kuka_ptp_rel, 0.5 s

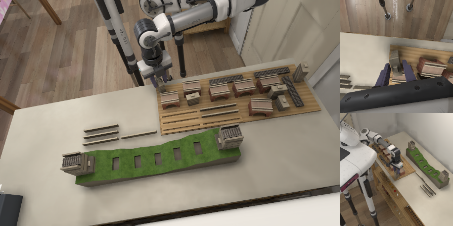R joints -41 101 79 143 75 88 82, 481 -152 86, 0 0 -100, 9 100 0, 33. Torso joints 581. Base. Camera 932 -302 670, -46 16 -87, 52 85 -12

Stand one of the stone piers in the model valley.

PTP_REL {A1 0.03, A2 -0.08, A3 0.30, A4 0.09, A5 0.29, A6 -0.12, A7 -0.07}
GRIP(27.8)
